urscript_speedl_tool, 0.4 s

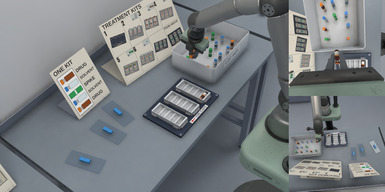R 146 1161 1354, -2 96 26, 77 18 -62, 15. Camera 1312, -4 72 69, 100 6 0

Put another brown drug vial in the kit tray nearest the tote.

speedl(in_tool([-0.173, 0.026, 0.018, 0.24, 1.14, 0.11]), a=5)
rq_move(230)
